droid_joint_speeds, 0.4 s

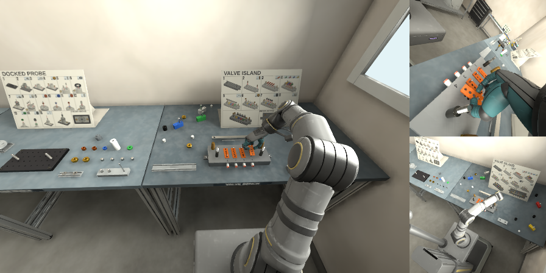R joints 30 25 10 86 29 85 -119, 453 -62 50, 0 0 -100, -4 100 0, 8, tips 15 24 91, 15 52 91, 5 37 54. Torso joints 425. Base. Camera 22 156 551, 72 -2 -70, -3 -100 0

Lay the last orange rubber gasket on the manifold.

[0.00, 0.01, 0.00, -0.01, 0.00, 0.00, -0.01, 1.00, 0.000, 0.000, 0.000, 0.000, 0.000, 0.000, 0.000, 0.000, 0.000, 0.000, 0.000, 0.000, 0.000]
